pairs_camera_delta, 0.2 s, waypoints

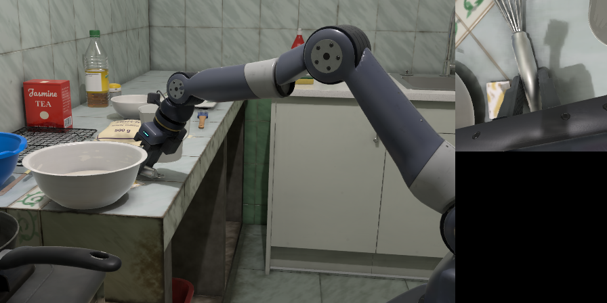R -193 36 1222, -49 75 44, 55 -12 83, 22. Camera 1283, 1 -96 -28

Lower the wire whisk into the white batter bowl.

position x=+8 y=-41 z=-20 rotation rx=+0.1 ry=+0.0 rz=-0.2 grip=-20
